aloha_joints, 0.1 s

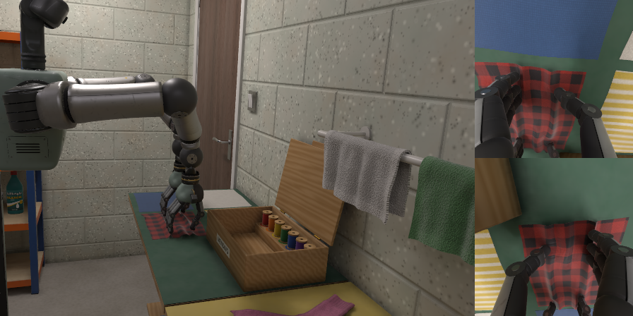R joints 100 15 -119 96 -63 7 -10, 512 -65 27, 0 0 -100, -100 0 0, 59, tips 0 -15 148, 23 63 147, 0 62 147, -23 63 147. L joints 100 21 -120 98 -63 6 -14, 520 103 27, 0 0 -100, 100 1 0, 54, tips 0 9 145, 23 -62 147, 0 -63 147, -23 -62 147. Torso joints 723. Base. Camera 205 -1332 527, 34 92 -20, 94 -33 6
[1.750, 0.362, -2.086, 1.702, -1.098, 0.103, -0.240, 0.43, 0.000, 0.009, 0.145, 0.023, -0.062, 0.147, 0.000, -0.063, 0.147, -0.023, -0.062, 0.147, 1.745, 0.270, -2.075, 1.678, -1.098, 0.120, -0.174, 0.47, 0.000, -0.015, 0.148, 0.023, 0.063, 0.147, 0.000, 0.062, 0.147, -0.023, 0.063, 0.147, 0.723, 0.000, 0.000, 0.000]

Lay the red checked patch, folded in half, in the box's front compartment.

[1.744, 0.360, -2.088, 1.698, -1.095, 0.099, -0.242, 0.43, 0.000, 0.010, 0.146, 0.023, -0.063, 0.147, 0.000, -0.063, 0.147, -0.023, -0.063, 0.147, 1.740, 0.270, -2.078, 1.675, -1.095, 0.116, -0.177, 0.45, 0.000, -0.011, 0.146, 0.023, 0.063, 0.147, 0.000, 0.063, 0.147, -0.023, 0.063, 0.147, 0.723, 0.000, 0.000, 0.000]
